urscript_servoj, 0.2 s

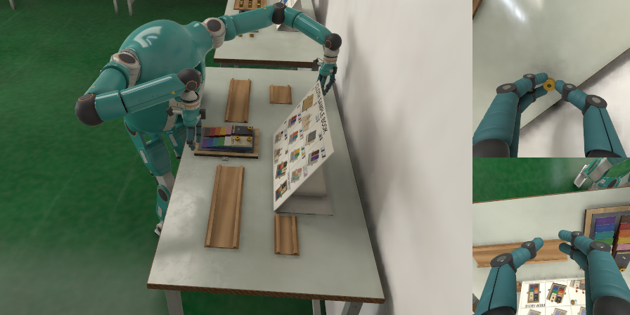R joints 92 79 -51 116 101 -100 -64, 434 -246 998, 0 1 -100, -57 82 0, 23, tips 0 -21 145, 12 19 146, -12 20 147. L joints 84 92 -72 79 -79 80 87, 500 519 893, 0 0 -100, 17 98 0, 9, tips 0 13 144, 12 -13 146, -12 -13 145. Torso joints 430. Base. Camera 1231 -956 1813, -50 58 -64, 75 66 1
servoj([1.6029, 1.3702, -0.8947, 2.0303, 1.7705, -1.7468, -1.1105]) # right
rq_move(208) # right
set_thumb([0.000, -0.021, 0.145]) # right
set_index([0.012, 0.019, 0.146]) # right
set_middle([-0.012, 0.020, 0.147]) # right
servoj([1.4649, 1.5976, -1.2590, 1.3822, -1.3836, 1.3933, 1.5254]) # left
rq_move(237) # left
set_thumb([0.000, 0.013, 0.144]) # left
set_index([0.012, -0.013, 0.146]) # left
set_middle([-0.012, -0.013, 0.145]) # left
set_torso([0.430])
set_base([0.000, 0.000, 0.0000])

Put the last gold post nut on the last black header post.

servoj([1.6016, 1.3726, -0.8939, 2.0318, 1.7712, -1.7457, -1.1114]) # right
rq_move(207) # right
set_index([0.012, 0.020, 0.146]) # right
servoj([1.4840, 1.6166, -1.2487, 1.4498, -1.3874, 1.4134, 1.5820]) # left
rq_move(255) # left
set_thumb([0.000, 0.006, 0.141]) # left
set_index([0.012, -0.007, 0.144]) # left
set_middle([-0.012, -0.007, 0.143]) # left
set_base([0.000, 0.000, 0.0001])
